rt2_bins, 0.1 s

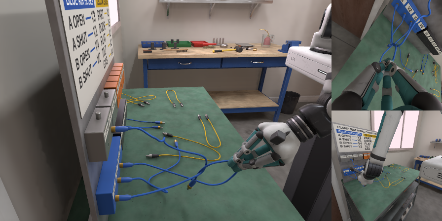R 482 371 161, 74 -5 -67, -15 -98 -9, 0, tips 0 -6 149, 9 -4 152, 6 6 151, -2 5 150, -8 -3 151. Base. Camera 662 797 520, 0 -90 -45, -100 -1 1

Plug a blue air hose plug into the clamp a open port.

0 125 122 118 129 132 128 163 128 128 128 128 128 128 128 128 128 128 128 128 128 128 128 128 128 128
